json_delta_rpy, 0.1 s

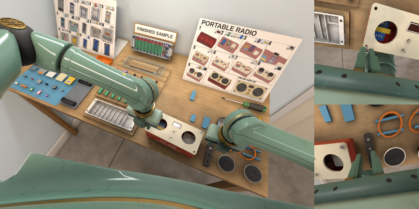R 314 -169 83, 11 3 -99, -19 -98 -5, 21. L 334 92 105, 0 -1 -100, -30 -95 1, 8. Base. Camera 109 12 638, 52 9 -85, 17 -99 0

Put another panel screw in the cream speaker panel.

{"right": {"position": {"x": 0.0, "y": -1.7, "z": -8.8}, "rotation": {"roll": -0.3, "pitch": 1.5, "yaw": -0.6}}, "left": {"grip": 0.00}}
